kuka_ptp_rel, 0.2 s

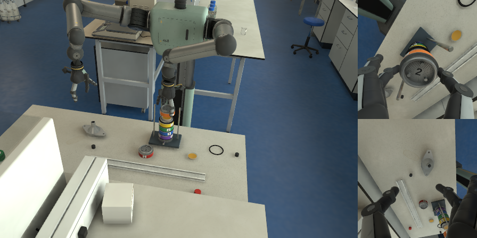R joints 124 63 -133 103 -77 12 -44, 482 -427 308, -2 0 -100, -98 18 2, 80, tips 0 -50 145, 23 103 129, 0 48 147, -23 103 129. L joints 100 11 -112 118 -67 0 51, 377 11 228, -1 0 -100, 81 59 -1, 75, tips 0 50 145, 23 -78 145, 0 -42 147, -23 -78 145. Torso joints 883. Base. Camera 1762 244 1162, -81 -10 -58, -17 98 7

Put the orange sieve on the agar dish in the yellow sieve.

R: PTP_REL {A1 -0.05, A2 -0.07, A3 0.00, A4 -0.11, A5 0.03, A6 0.05, A7 -0.04}
R: GRIP(80.4)
L: PTP_REL {A1 -1.75, A2 -0.49, A3 -1.21, A4 -1.34, A5 0.73, A6 -1.68, A7 -0.97}
L: GRIP(60.3)
